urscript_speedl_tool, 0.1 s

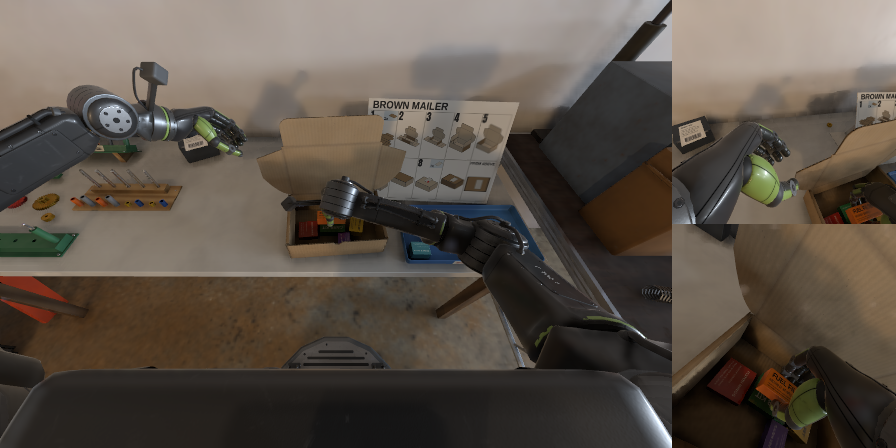R -17 528 393, 0 100 0, -8 0 100, 25, tips 15 27 124, 21 67 125, 4 66 125, -12 65 121, -27 64 110. L -226 330 454, 64 77 5, 8 0 -100, 33, tips 15 -23 124, 21 -70 126, 4 -70 125, -12 -70 122, -28 -72 109. Base. Head 0 55. Camera 1300, 0 82 57, 100 0 0

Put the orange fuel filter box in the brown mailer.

speedl(in_tool([-0.006, 0.007, 0.049, 0.00, 0.00, 0.00]), a=5) # right
rq_move(229) # right
set_thumb([0.000, 0.000, 0.000]) # right
set_index([0.000, 0.000, 0.000]) # right
set_middle([0.000, 0.000, 0.000]) # right
set_ring([0.000, 0.000, 0.000]) # right
set_little([0.000, 0.000, 0.000]) # right
speedl(in_tool([0.000, 0.000, 0.000, 0.00, 0.00, 0.00]), a=5) # left
rq_move(169) # left
set_thumb([0.000, 0.000, 0.000]) # left
set_index([0.000, 0.000, 0.000]) # left
set_middle([0.000, 0.000, 0.000]) # left
set_ring([0.000, 0.000, 0.000]) # left
set_little([0.000, 0.000, 0.000]) # left
set_base([0.000, 0.000, 0.00])
set_head([0.00, 0.00])
